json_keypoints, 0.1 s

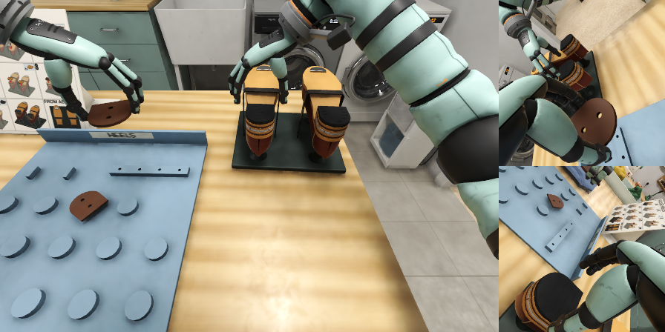R 626 -20 182, 0 0 -100, 6 100 0, 74, tips 13 -4 104, 18 82 106, 3 83 105. L 531 204 219, 0 0 -100, -31 95 0, 55, tips 13 -6 105, 18 -73 105, 4 -74 105. Base. Head 0 29. Camera 256 1 399, 67 0 -74, 0 -100 0
{"right": {"points": [625.8, -19.4, 301.9, 623.0, -66.6, 182.1, 628.8, 26.9, 181.8], "thumb": [12.9, -4.0, 104.4], "index": [17.7, 81.8, 105.5], "middle": [3.5, 82.9, 105.2]}, "left": {"points": [531.3, 204.0, 339.2, 519.1, 239.6, 219.2, 542.7, 168.0, 219.2], "thumb": [13.0, -5.6, 104.8], "index": [17.7, -73.4, 105.2], "middle": [3.6, -73.6, 105.3]}, "base": [0.0, 0.0, 0.000], "head": [-0.001, 0.499]}

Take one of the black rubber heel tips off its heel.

{"right": {"points": [625.2, -19.3, 280.3, 622.5, -65.1, 160.5, 628.0, 25.5, 160.1], "thumb": [12.9, -1.7, 104.8], "index": [17.7, 80.8, 105.3], "middle": [3.4, 82.4, 105.2]}, "left": {"points": [530.9, 204.1, 339.4, 519.5, 238.1, 219.4, 542.1, 169.6, 219.5], "thumb": [13.0, -7.8, 104.9], "index": [17.7, -71.9, 105.3], "middle": [3.6, -72.8, 105.3]}, "base": [0.1, -0.1, 0.000]}
